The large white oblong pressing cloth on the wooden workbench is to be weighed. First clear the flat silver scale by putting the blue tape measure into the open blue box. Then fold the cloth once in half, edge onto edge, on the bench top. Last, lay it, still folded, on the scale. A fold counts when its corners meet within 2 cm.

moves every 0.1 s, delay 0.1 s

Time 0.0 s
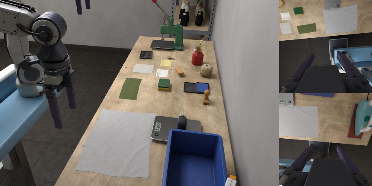C532 R447607392500600500480500402080e375532393 L442564516500600500480500402080e385532484

hold
L507507496500500499500
L519517490500499497500
L533529482499499495500
L544537477499499494500
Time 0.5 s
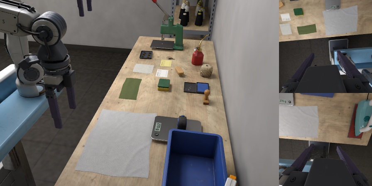C532 R447607392500600500480500402080e375532393 L445566515501600500481500402080e385532484

L550543474499499493500
L553546472499498493500
L553547471499498492500
L554547471498498492500
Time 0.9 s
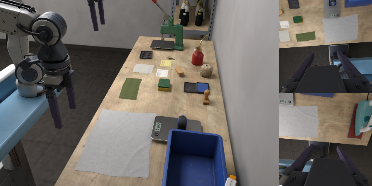C532 R447607392500600500480500402080e375532393 L461580507508600499482501402080e387532485

L554547471498499491500
L554547472498499491500
L554547472499499492500
L554546472499498492500
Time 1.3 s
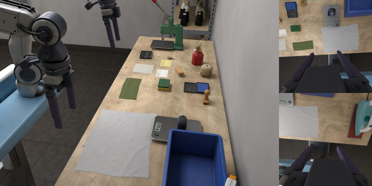C532 R447607392500600500480500402080e375532394 L477594498516599498484501401080e393533486

L555547472499498492500
L555546472498498491500
L554547472498498491500
L554547472499499491500
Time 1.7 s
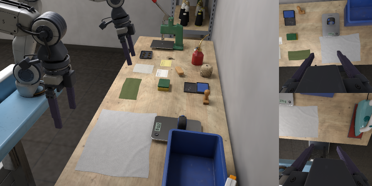C532 R447607392500600500480500402080e375532393 L494609489524597497486501401080e405534486

L554547472499499492500
L555546472499499492500
L555547472499498492500
L555547472499498492500
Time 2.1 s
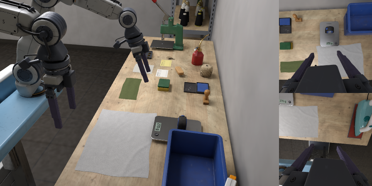C532 R447607392500600500480500402080e375532393 L511624480532595496487501401080e419539484

L554548473499498492500
L553549474499499492500
L550552477499499493500
L545555481499499494500
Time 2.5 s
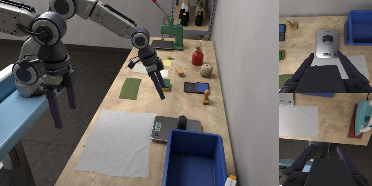C532 R447607392500600500480500402080e375532393 L528639471539592496489501401080e434548480

L537553487
L527546492499500497500
L518533497
L510519499
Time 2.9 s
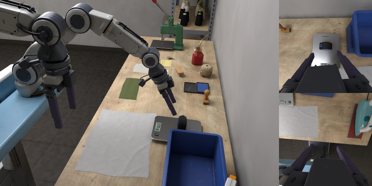C532 R447607392500600500480500402080e375532393 L539654467543590496490500401080e447560477

hold
hold
hold
L500502500
L504509500500504500500
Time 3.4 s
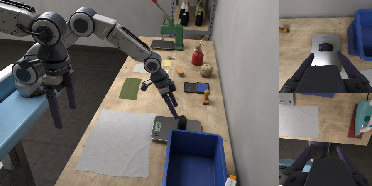C532 R447607392500600500480500402080e375532393 L540658467544590495489500401080e450563477

L508518500501507500500
L512525500501508500500
L513528499500506500500
L514528498500504499500
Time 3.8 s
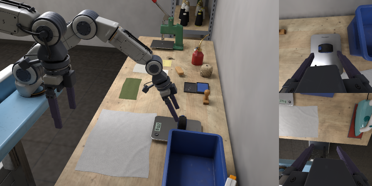C532 R447607392500600500480500402080e375532393 L542662467543590493484500401080e452567477

L514528498
L513528497
L512526497500500500500
L509518498
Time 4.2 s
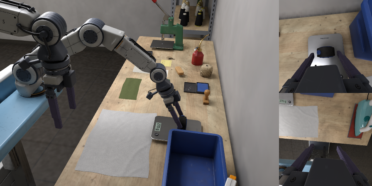C532 R447607392500600500480500402080e375532393 L547671466543590492481500402080e457574477

L505510499
hold
hold
hold
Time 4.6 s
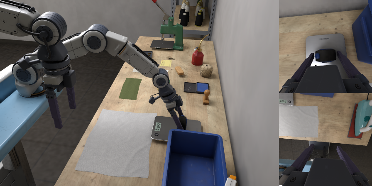C532 R447607392500600500480500402080e375532393 L549676466543590492481500402080e460579477

L500500500500500500460
L500500500500500500460
L500500500500500500460
L500500500500500500490
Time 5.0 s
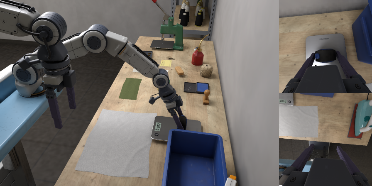C532 R447607392500600500480500402080e375532394 L549676466543590492481500402071e460579477

L500500500500500500490
L500500500500500500490
hold
hold
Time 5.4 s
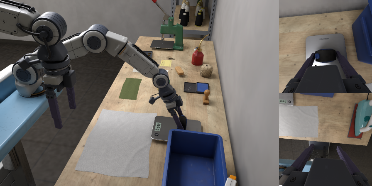C532 R447607392500600500480500402080e375532394 L549676466543590492481500402071e460579477

hold
hold
L500489500
L500477500
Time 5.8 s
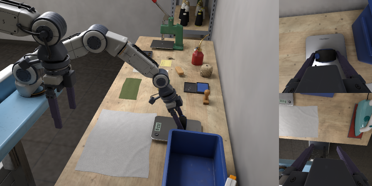C532 R447607392500600500480500402080e375532394 L549676466543590492481500402071e460579477

L500459497
L500445493
L500436486
L500433480
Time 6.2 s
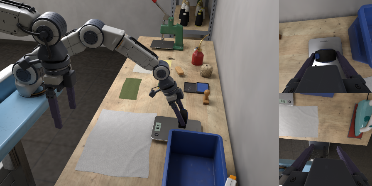C532 R447607392500600500480500402080e375532394 L549664464543590492481500402071e457574477

L499438468
L499448457
L499464444
L500479436
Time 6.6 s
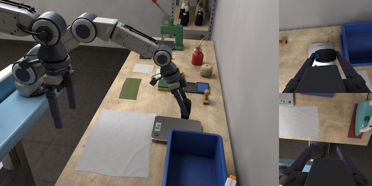C532 R447607392500600500480500402080e375532393 L549645454543590492481500402071e452567473

L500492431
L499499429
L499503428
L499504430
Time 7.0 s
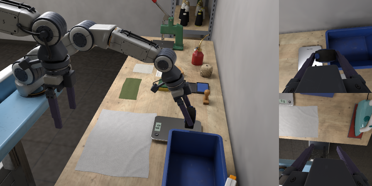C532 R447607392500600500480500402080e375532394 L548642433543590492481501402071e452571463

L499504438
L499503450
L499501468
L500500483
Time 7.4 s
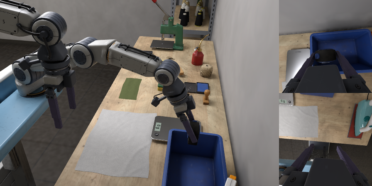C532 R447607392500600500480500402080e375532394 L548644414543590492481501402071e454583452

hold
L500499498
hold
hold
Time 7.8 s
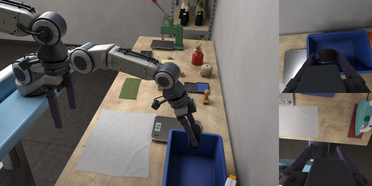C532 R447607392500600500480500402080e375532394 L548644412543590492481500402071e455587450

L500510500
L500522500
L500536500
L500544500
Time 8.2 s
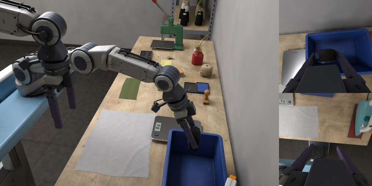C532 R447607392500600500480500402080e375532393 L548648411543590492481500402071e455587450

L500548500
L500550500
L500548500499500500500
L500544500
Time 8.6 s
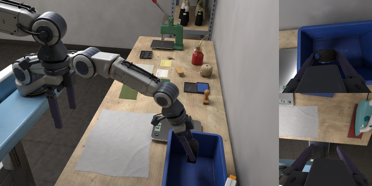C532 R447607392500600500480500402080e375532393 L548663411543590492481500402071e456591449

L500536500
L500528500
L500522500
L500518500
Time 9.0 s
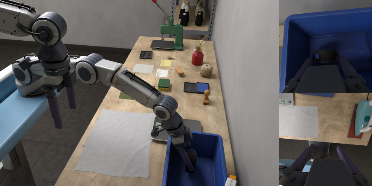C532 R447607392500600500480500402080e375532393 L548675411543590491481500402071e458597448

L500512500
L500507500500500500510
hold
hold
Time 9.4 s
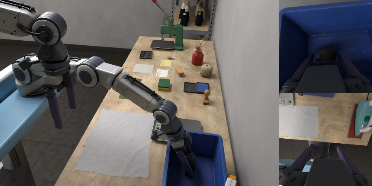C532 R447607392500600500480500402080e375532394 L549678411543590491481499402080e458599448

hold
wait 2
L498490500
L496478501
L494463501
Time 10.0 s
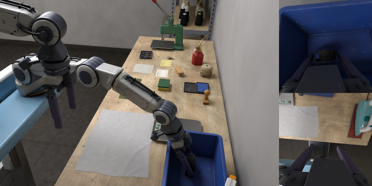C532 R447607392500600500480500402080e375532394 L548679411543590491481500402080e458599448

L491453502
L487444502
R501500500500500500496 L482438504500500500497
R506504501 L475438510501500501500
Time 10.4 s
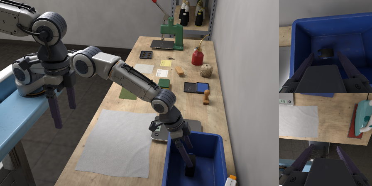C532 R447607392500600500480500402080e375532393 L546666412543590491481500402080e455588449

R513508502500500500491 L467444518501499503494
R521514504 L459457529501499506500
R527517505500499500494 L452471539501499508494
R532520506 L448484546502499510500
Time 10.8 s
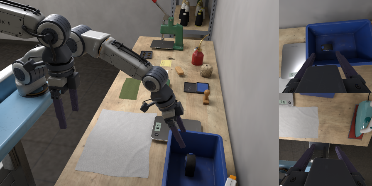C532 R450609392500600500480500402071e378533393 L537648416541591492482500402071e447570453

R535522507500499500494 L446493550502499511494
R537524507500499499500 L445498551502499511500
R538525508500499499495 L445500552502499511494
R538525510 L444501551502499511500
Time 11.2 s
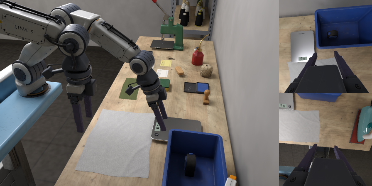C532 R461615394499600500481500402059e390535394 L521643431532594494482500402059e438555462

R537526512500499500495 L443502549502499511495
R536528517 L440505546502499511500
R535530521500499499497 L438508541502499511500
R536534528500499499500 L438512535502499510500
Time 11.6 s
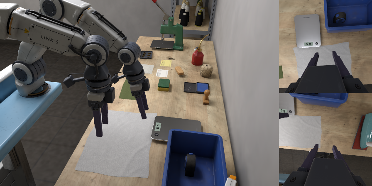C532 R473624398499600500482500402049e402540395 L503644447522598496483499401048e429546470

R538537536 L440514528502499509497
R536540543 L443516522502499508500
R534541548500499499500 L445518516502499507500
R530541551 L446520511501499507500
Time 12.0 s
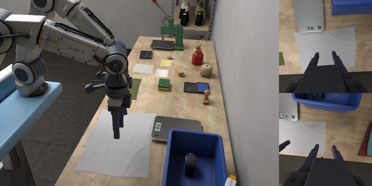C532 R484635407500600500483500401046e415548399 L485648457512599498484500401045e420541474

R528540553 L447522508501499506500
R527540554501499500500 L448522506501499506500
R526540554 L448523505501500505500
R526541554500499500500 L452523504501500505500
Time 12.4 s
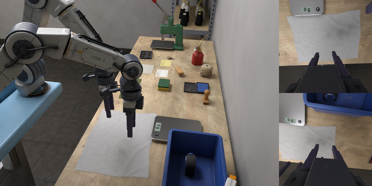C532 R493647424500600499484499401046e426559408 L468655460506600499486500401045e415538475

R525541554500499499500 L456525503501500504500
R524541553 L467528502
R522540551 L477530502500500502500
R518535543 L487528501
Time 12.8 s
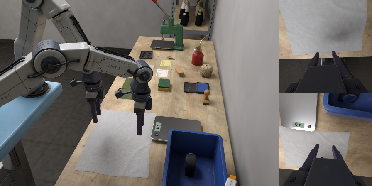C532 R502660440500600499485499401046e436575418 L454662461502600500485501401045e414538474

R514528534 L494523501
R508518521 L497514500500500501500
L499507500
hold
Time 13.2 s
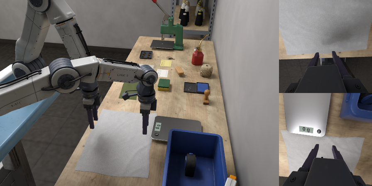C532 R507670452500600499485499401046e440591425 L451670461501600500486500401045e420541472

hold
R501500501
hold
hold
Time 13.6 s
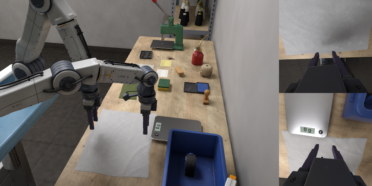C532 R507671453500600500485500401046e441593425 L451671461500600500486500401045e420541472

hold
R500509500 L500509500
R500518500500499500500 L501518500
R500528499 L501528500
R500533499 L501532500500499500500
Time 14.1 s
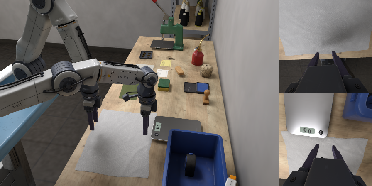C532 R507673453500600500485500401046e441594425 L451673461500600500486500401045e422542471

R501530500 L500529500
R500525500 L500524500
R501519500 L500519500
R500516500 L500516500
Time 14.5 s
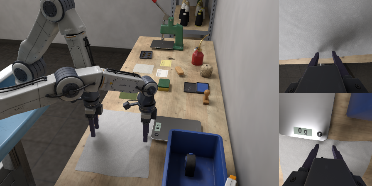C532 R507682453500600500486500401046e442599426 L451682461500600500486500401045e431548468

R500512500 L500512500
hold
hold
R500501500500500500497 L500501500
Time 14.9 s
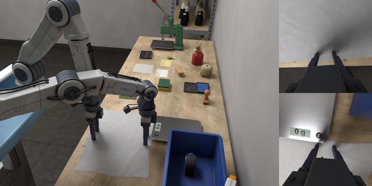C532 R507686453500600500486500401046e442602426 L451686461500600500486500401045e435551467

hold
hold
hold
hold
R500501500500500501496 L500501500500500500494
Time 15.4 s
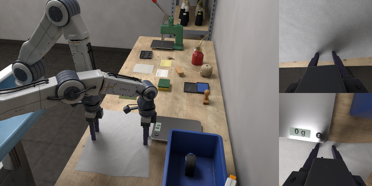C532 R507686453500600500486500401043e442602426 L451686461500600500486500401045e435551467

R500502500 L500502500
hold
R500503500500500500500
R499503500500500500495 L500502500500500500495
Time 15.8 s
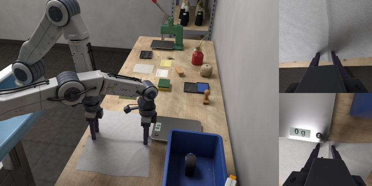C532 R507686453500600500486500401039e443603426 L451686461500600500486500401039e435551467

hold
hold
hold
R499503500500500500495 L500502500500500500495
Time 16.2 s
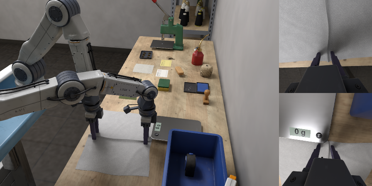C532 R507686453500600500486500401034e442602426 L451686461500600500486500401034e435551467

hold
hold
hold
R500503499500500500495 L500502500500500500495
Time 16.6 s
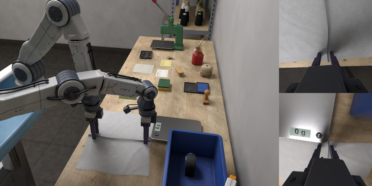C532 R507686453500600500486500401029e442602426 L451686461500600500486500401029e435551467

hold
hold
hold
R500503500500500501495 L500503500500500500495
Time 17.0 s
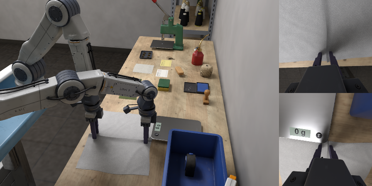C532 R507686453500600500486500401025e442602426 L451686461500600500486500401025e435551467

hold
L500502500
hold
R499503500500500500495 L500502500500500500495
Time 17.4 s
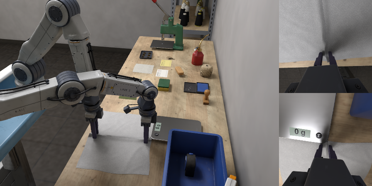C532 R507686453500600500486500401020e443603426 L451686461500600500486500401020e435551467

hold
hold
hold
hold
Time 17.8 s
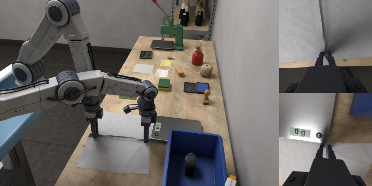C532 R507686453500600500486500401015e442602426 L451686461501600500486500401015e435551467

hold
R500502500500500500493 L500502500500500500492
R500501500500500500493 L500501500500500500492
R500500500500500500493 L500500500500500501495
R500499500500500500495 L499499500
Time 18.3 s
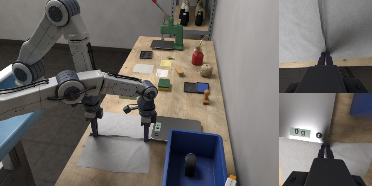C532 R507686453500600500486500401006e442602426 L451686461501600500486500401005e435551467

hold
L499499501500500500500
hold
hold
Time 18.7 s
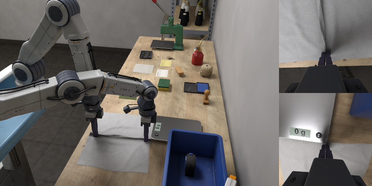C532 R507686453500600500486500401002e442602426 L451686461500600500486500401002e435551467

L500500500
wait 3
R499489500 L500490500
R499477500 L500478500
R498464499500501500500 L500464500500501500500
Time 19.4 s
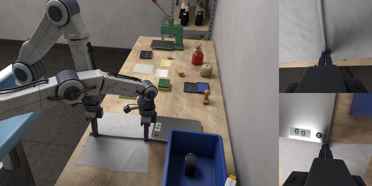C532 R507686453500600500486500401002e442601426 L451685461500600500486500401002e434550467

R497455498500502500500 L500456502500502500500
R494449494500505501500 L500449504500506500500
R491443491500509500500 L498444508500509500500
R488439487500513500500 L497440510500513500500
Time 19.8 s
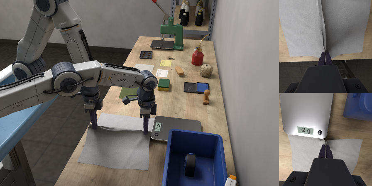C532 R507673453500600500484500401002e441592425 L451673462500600500484500401002e423542472

R485438484500516500500 L496439513501516501500
R481442481500519501500 L495443515501519501500
R476448478500522501500 L494448516501521501500
R472457477500523501500 L493457517500523500500
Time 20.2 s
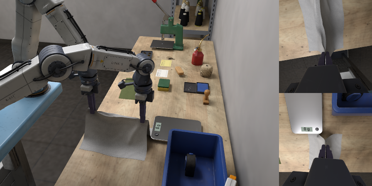C532 R503654448501600500469501405002e435577421 L450654465500600500469500405002e405535479

R470465477500524500500 L493465516500524500500
R468473478500524501500 L493473516500525500500
R467478478500525501500 L494478515501525500500
R465482479500525501500 L495482514501525500500
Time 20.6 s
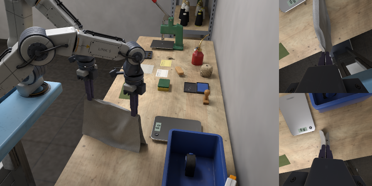C532 R494642441500600501446501416002e426561416 L448642470500600500446500416002e392532483

R464485480500525500500 L495486513501524500500
R462489481499524500500 L495489512500524500500
R461491481499524500500 L496491511500524500500
R460494482500524500500 L496493510500525501500
